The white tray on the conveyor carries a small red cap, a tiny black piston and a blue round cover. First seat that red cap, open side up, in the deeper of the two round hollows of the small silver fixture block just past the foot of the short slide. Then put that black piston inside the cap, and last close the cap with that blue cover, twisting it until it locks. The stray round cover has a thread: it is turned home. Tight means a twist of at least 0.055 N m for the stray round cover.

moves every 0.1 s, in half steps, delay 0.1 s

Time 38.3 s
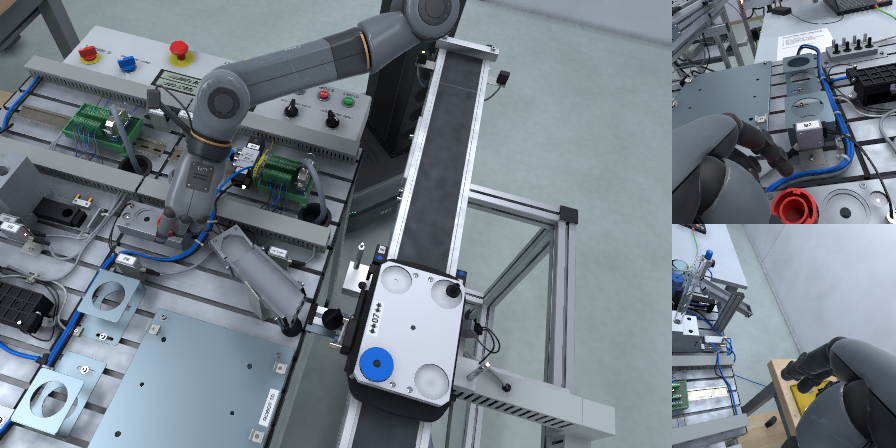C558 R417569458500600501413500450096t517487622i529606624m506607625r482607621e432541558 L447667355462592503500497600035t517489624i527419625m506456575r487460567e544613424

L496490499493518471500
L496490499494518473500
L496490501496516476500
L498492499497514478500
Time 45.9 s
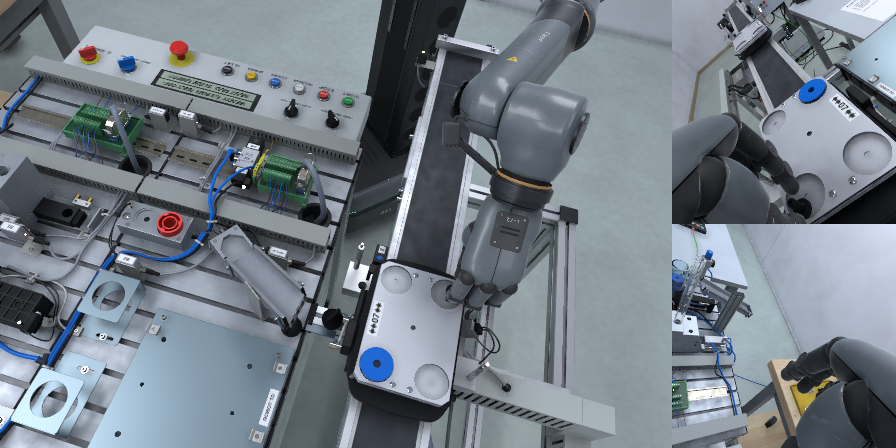C558 R417569458500600501413500450096t517487622i529606624m506607625r482607621e432541557 L552635316500600500525499597005t517469624i525439625m506456575r487460567e597595421

Li500504500m500500501r500500501
Lt500495500i499506500
Lt500495500i499506500
Lt500498499i500502499
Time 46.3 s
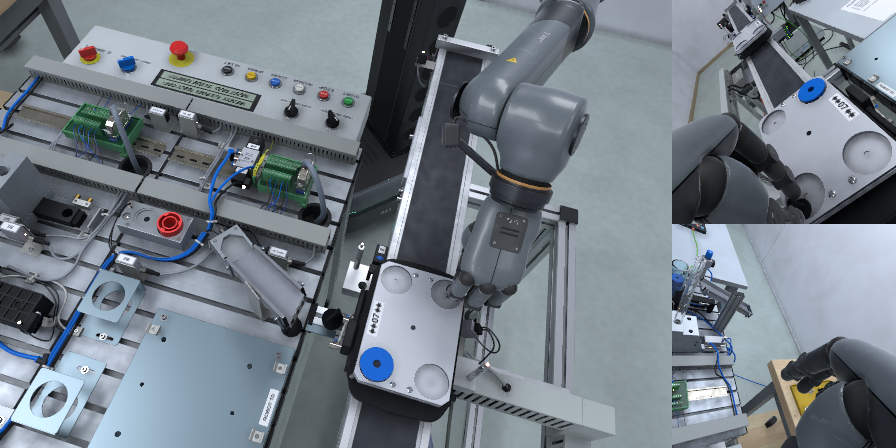C558 R417569458500600501413500450096t517487622i529606624m506607625r482607621e432541557 L552635316500600500525499597000t517464624i524444626m506456575r487460567e597595421

Lt501496498i500504497m500500497r500500498
Lr500500497
Lt501494499i499506499m500500497
Lm500500497r500500497
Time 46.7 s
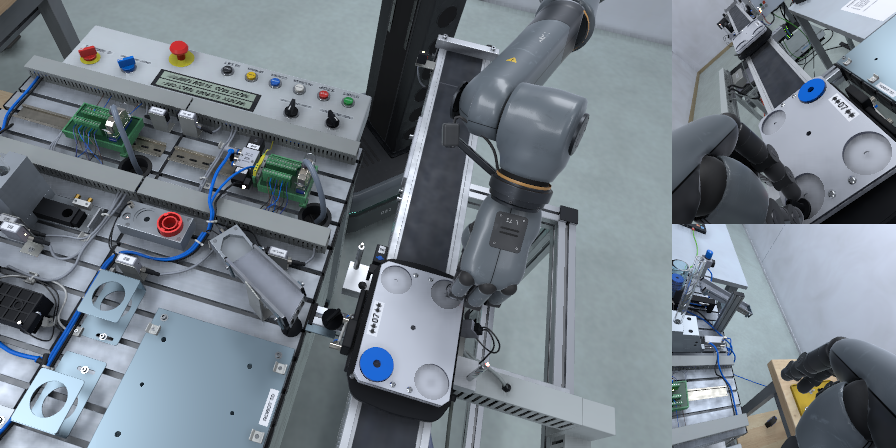C558 R417569458500600501413500450096t517487622i529606624m506607625r482607621e432541557 L552635316500600501525499597000t517463623i524444624m506456573r487460565e597595421

hold
hold
L500498502i499506498m500500498r500499498
L500496500
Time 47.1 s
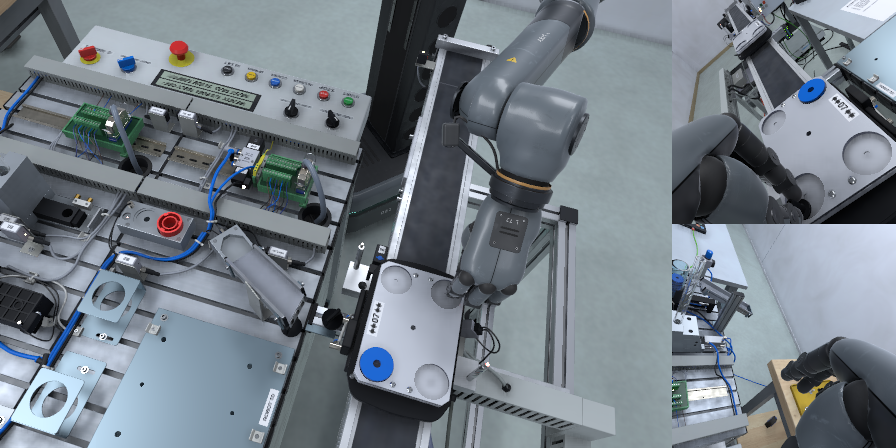C558 R417569458500600501413500450096t517487622i529606624m506607625r482607621e432541558 L552635316500600500525499597000t516463624i524445626m506456570r487460563e597595421

L500492500
L500486500
L500486502
L500486502
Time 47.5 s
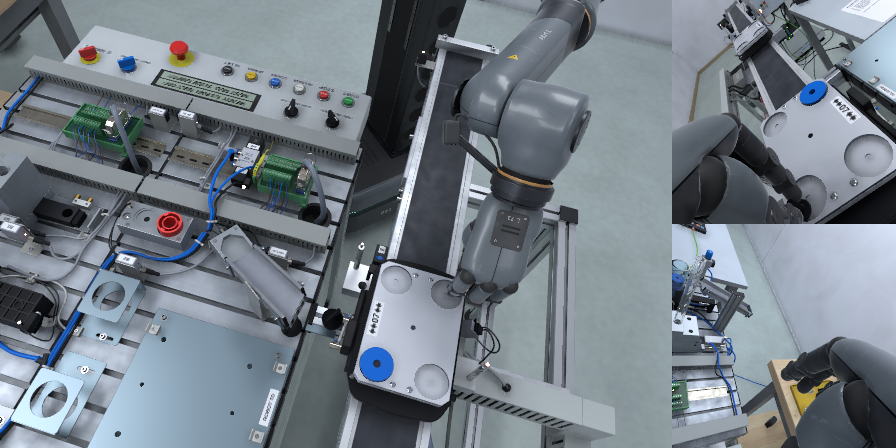C558 R417569458500600501413500450096t517487622i529606624m506607625r482607621e432541557 L552633316501600500525499597000t516463624i524445626m506456569r487459561e597594421

L500490500
L500492500
L500496500
hold
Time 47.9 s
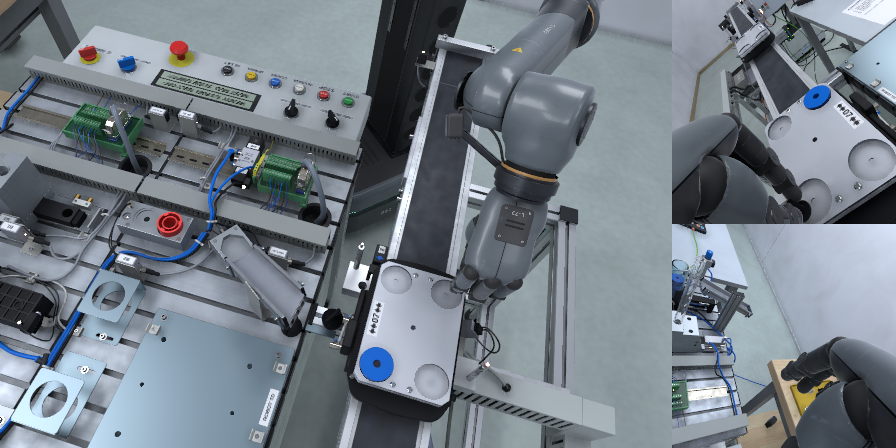C558 R417569458500600501413500450096t517487622i529606624m506607625r482607621e432541557 L552632316500600500525499597000t516463624i524445626m506456569r487459561e597593421

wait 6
Lt503495499
hold
hold
hold
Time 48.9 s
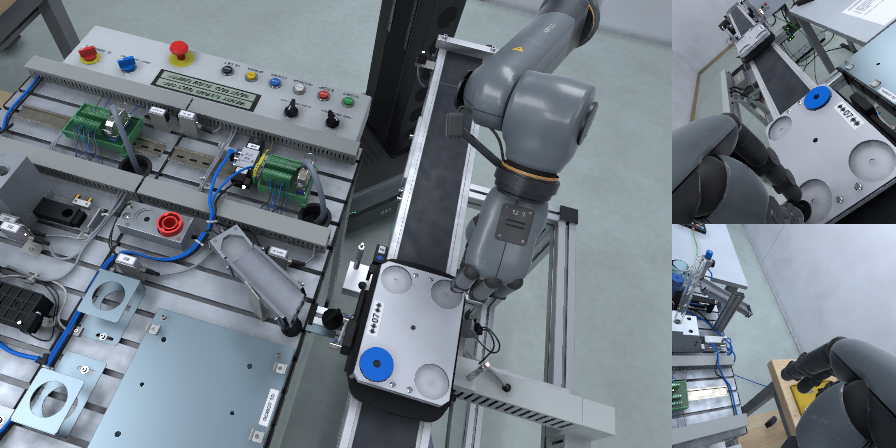C558 R417569458500600501413500450096t517487622i529606624m506607625r482607621e432541558 L552631316500600500525499597000t517463624i524445626m506456569r487459561e597593421

hold
L500496500
L498492500e503490497
L494486501
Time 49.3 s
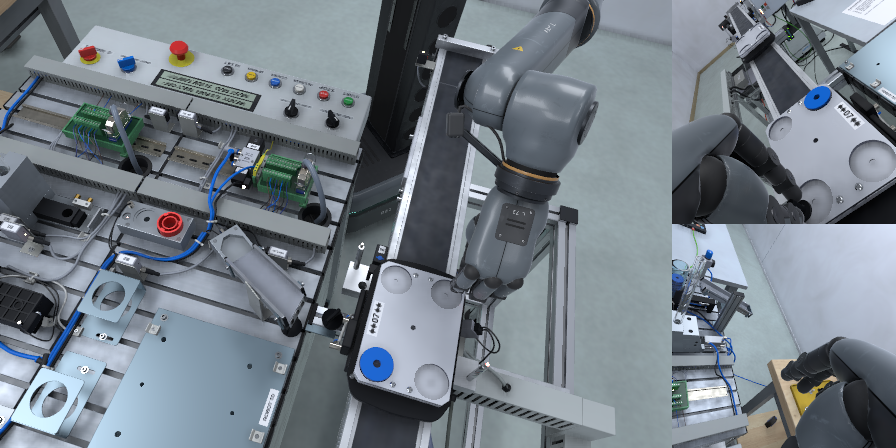C558 R417569458500600501413500450096t517487622i529606624m506607625r482607621e432541558 L552631316500600501525499597000t517463624i524445626m506456569r487459561e597593421

L491480504
L483476508
L478476509
L470478513
